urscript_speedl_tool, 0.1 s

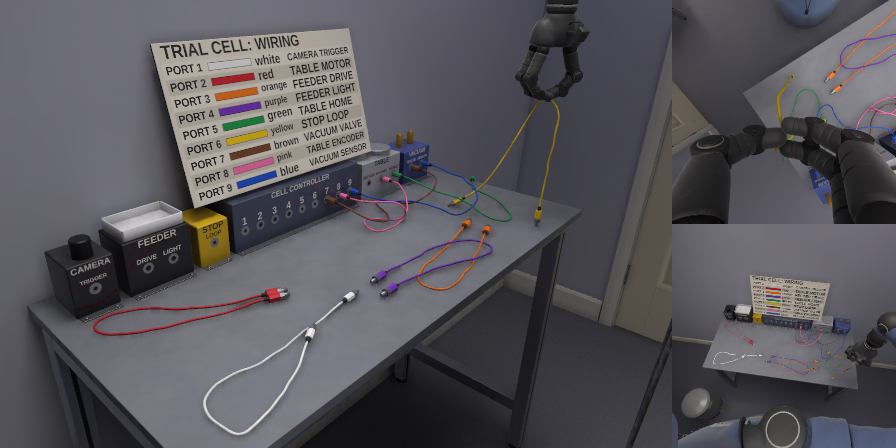R 464 229 1178, 0 100 1, -98 1 -22, 0, tips 0 -9 159, 15 6 160, -15 5 160. Camera 505, 0 41 91, 100 0 0

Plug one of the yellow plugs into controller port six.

speedl(in_tool([-0.031, 0.031, -0.164, -0.02, 0.00, -0.96]), a=5)
rq_move(255)
set_thumb([0.000, 0.000, 0.000])
set_index([0.000, 0.000, 0.000])
set_middle([0.000, 0.000, 0.000])
